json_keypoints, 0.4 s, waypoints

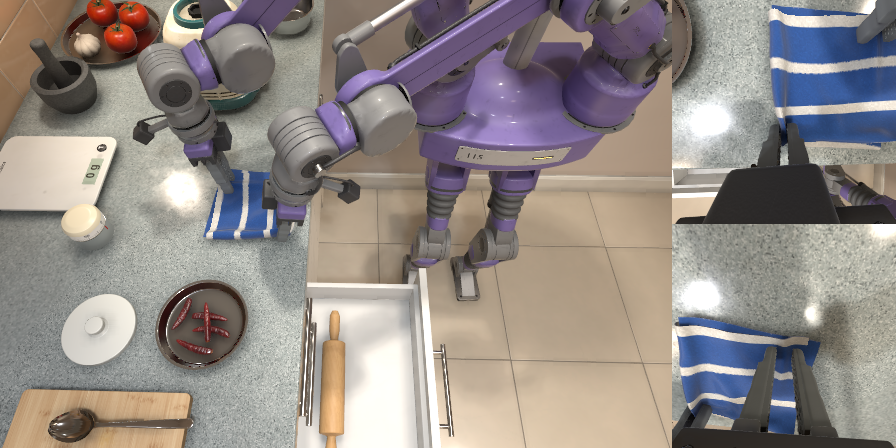R 219 -570 450, -1 10 -99, -100 -7 0, 17. L 320 -462 449, -4 -23 -97, -100 -7 5, 7. Camera 679 -350 1090, -51 -3 -86, -3 100 -2
{"right": {"points": [219.4, -582.7, 569.7, 237.1, -569.1, 450.3, 200.0, -571.8, 450.3]}, "left": {"points": [323.9, -434.3, 565.4, 306.2, -463.1, 449.5, 333.1, -461.1, 448.0]}}

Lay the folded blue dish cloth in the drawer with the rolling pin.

{"right": {"points": [218.0, -583.4, 568.7, 240.0, -569.4, 449.3, 194.1, -572.6, 449.3]}, "left": {"points": [324.1, -435.0, 561.0, 306.1, -463.4, 444.9, 333.9, -461.3, 443.5]}}
